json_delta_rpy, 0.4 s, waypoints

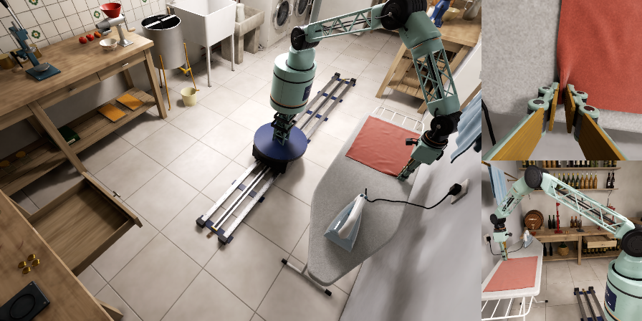R 860 -477 905, 0 1 -100, 0 100 1, 12. Base. Camera 631 -1544 1864, -37 53 -76, 81 59 2

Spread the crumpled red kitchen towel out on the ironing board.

{"arm": {"position": {"x": -0.6, "y": 8.8, "z": -3.4}, "rotation": {"roll": -0.7, "pitch": -0.1, "yaw": 0.5}, "grip": 0.03}, "base": {"forward": 0.0, "left": 0.5, "turn_left": 0.0}}
